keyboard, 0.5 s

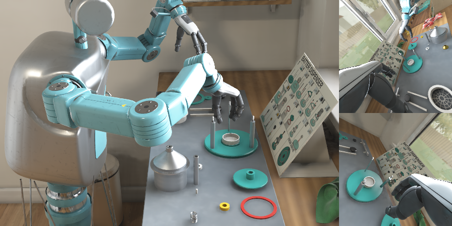R 156 677 1318, 2 100 0, 88 -1 48, 31, tips 15 24 125, 21 70 125, 4 70 125. L 56 594 1700, 0 100 -1, -75 1 66, 96, tips 15 12 123, 21 -106 124, 4 -106 125. Base. Camera 865, -1 45 89, 100 3 0

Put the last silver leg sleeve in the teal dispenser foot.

R> a48 f11 s45 q19
